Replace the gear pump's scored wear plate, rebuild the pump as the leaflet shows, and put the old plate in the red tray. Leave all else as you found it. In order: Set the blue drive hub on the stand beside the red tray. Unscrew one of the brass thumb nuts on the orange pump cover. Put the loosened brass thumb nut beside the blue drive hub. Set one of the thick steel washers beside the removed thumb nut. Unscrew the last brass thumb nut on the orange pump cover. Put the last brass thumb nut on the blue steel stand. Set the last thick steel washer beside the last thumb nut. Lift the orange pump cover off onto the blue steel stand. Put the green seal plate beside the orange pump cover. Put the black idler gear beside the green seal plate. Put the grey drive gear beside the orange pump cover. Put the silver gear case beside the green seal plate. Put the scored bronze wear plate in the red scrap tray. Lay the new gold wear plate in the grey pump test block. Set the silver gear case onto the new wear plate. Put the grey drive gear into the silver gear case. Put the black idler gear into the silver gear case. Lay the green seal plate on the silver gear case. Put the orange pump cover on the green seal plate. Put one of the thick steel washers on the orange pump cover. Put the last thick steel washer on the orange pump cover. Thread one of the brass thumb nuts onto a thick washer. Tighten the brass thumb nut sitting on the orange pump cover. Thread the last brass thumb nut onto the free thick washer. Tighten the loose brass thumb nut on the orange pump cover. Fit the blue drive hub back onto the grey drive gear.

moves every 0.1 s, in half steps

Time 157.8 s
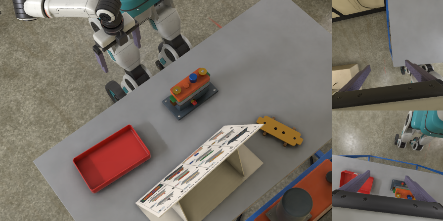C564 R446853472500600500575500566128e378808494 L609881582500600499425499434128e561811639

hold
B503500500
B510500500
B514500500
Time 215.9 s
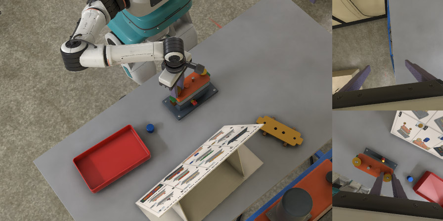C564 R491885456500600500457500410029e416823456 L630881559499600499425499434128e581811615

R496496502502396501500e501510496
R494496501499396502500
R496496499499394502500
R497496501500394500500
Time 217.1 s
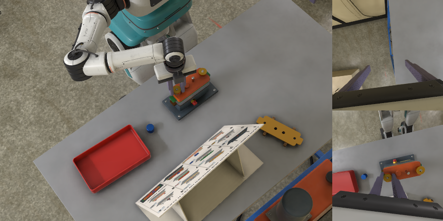C564 R491884456500600500592500540029e418832453 L630881559500600499425499434128e581811615

R499496497498394499500
R501494498500398500500
R501494498500412500500
R501494498498430499500e500500500
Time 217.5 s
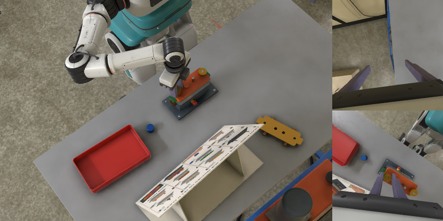C564 R491884456500600501540500592029e418834452 L630881559500600499425499434128e581811615

R503494499498456499500
R503494499498476499500
hold
hold
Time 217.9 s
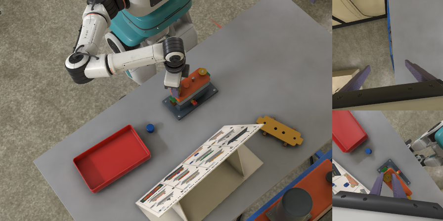C564 R491884456500600500518500598029e418834452 L630881559500600499425499434128e581811615

hold
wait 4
R503494499501500498515
R503494499501500498512
R503494499498500499500
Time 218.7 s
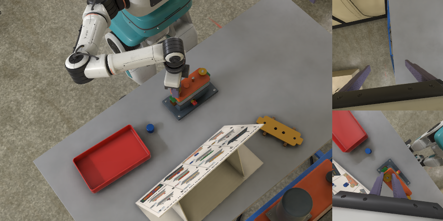C564 R491884456500600501517499598029e418834452 L630881559500600499425499434128e581811615

hold
hold
R499502502
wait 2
R500502500500528500500
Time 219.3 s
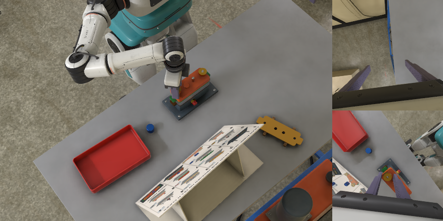C564 R492884456500600500517500598041e418834452 L630881559500600499425499434128e581811615

R500502500500560500500
R498500499500582500500
R498500499500596500500e495486504
R500500500500602500500
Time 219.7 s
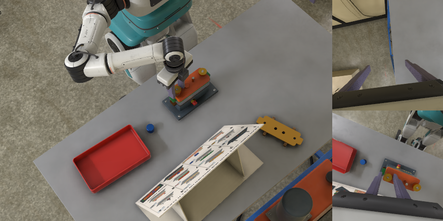C564 R491884455500600500569500572041e418832452 L630881559500600499425499434128e581811615

R502500501500602500500
R500500500500602500500
R500498500500604500500e494486506
R500498500501604498500
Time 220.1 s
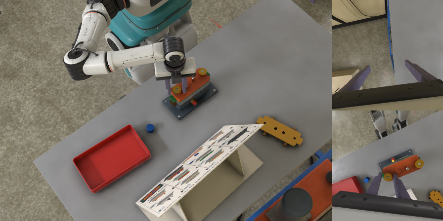C564 R491884455500600500600500501041e417830453 L630881559500600499425499434128e581811615

R500500500501604498500
R500502500500604500500e497486505
R500500500500602500500
R500498500500602500500
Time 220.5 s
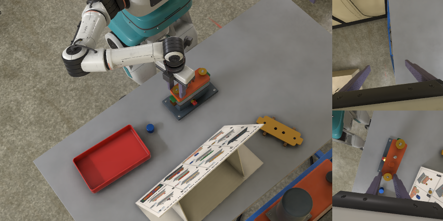C564 R491884456500600500571500429041e417827454 L630881559500600499425499434128e581811615

R500500500500604500500
R500500500500604500500e497484508
R499500502500602500500
R500500500500602500500
